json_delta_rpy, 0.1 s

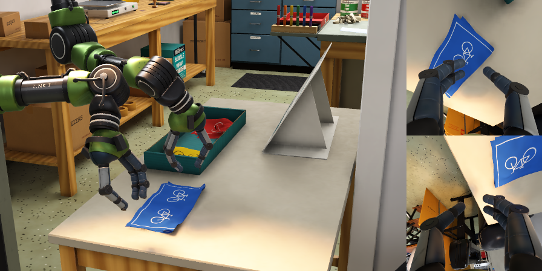R 506 -192 112, 38 -1 -92, 23 97 9, 32, tips 0 -25 145, 12 24 147, -12 24 147. L 534 67 90, 0 0 -100, 82 57 0, 32, tips 0 25 145, 12 -24 146, -12 -24 146. Base. Camera 1007 -1136 621, -32 89 -34, 94 33 -1

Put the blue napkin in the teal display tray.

{"right": {"position": {"x": -0.6, "y": -1.5, "z": -0.3}, "rotation": {"roll": 1.6, "pitch": -0.6, "yaw": -3.8}}, "left": {"position": {"x": -2.2, "y": -1.2, "z": -0.6}, "rotation": {"roll": 0.0, "pitch": 0.0, "yaw": 1.4}}}
